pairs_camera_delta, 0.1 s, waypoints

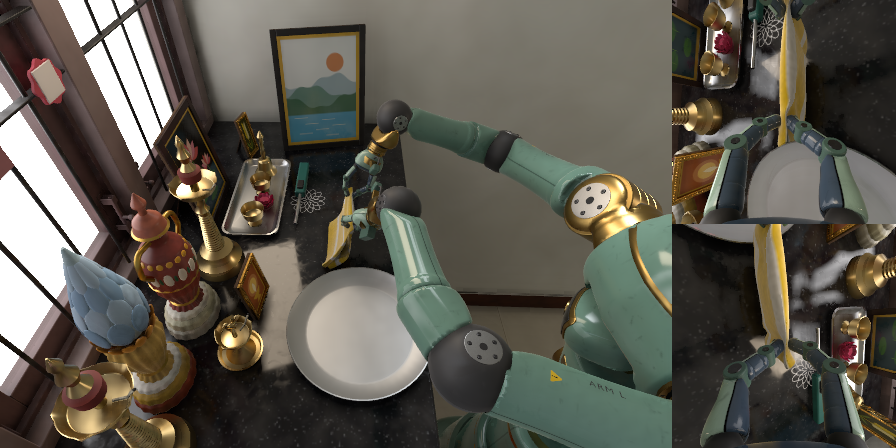R 32 -63 802, -45 80 39, -89 -35 -30, 1, tips 0 -5 96, 0 8 97. L 29 5 738, -38 16 91, 89 34 31, 1, tips 0 6 96, 0 -6 97. Camera 644, -1 -69 -72

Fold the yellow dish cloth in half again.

R: position x=+0 y=+1 z=+0 rotation rx=+0.0 ry=+0.1 rz=-0.2 grip=-1 thumb thumb_x=+0 thumb_y=+9 thumb_z=-4 index index_x=+0 index_y=-14 index_z=-7 | L: position x=-1 y=-1 z=+0 rotation rx=-0.2 ry=+0.1 rz=-0.2 grip=-1 thumb thumb_x=+0 thumb_y=-9 thumb_z=-4 index index_x=+0 index_y=+13 index_z=-6
